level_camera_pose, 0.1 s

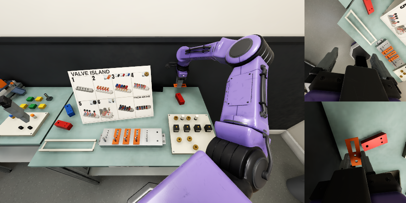R 179 519 612, 0 100 0, 2 0 -100, 32. L -447 311 177, 0 100 0, 83 0 56, 94. Base. Head -34 49. Camera 606, 0 75 66, 100 0 0
R545630403500600500502500400032 L388578294500600500583500556094 B500500500 E500500

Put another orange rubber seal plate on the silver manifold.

R543626395501600500514500401029 E501500
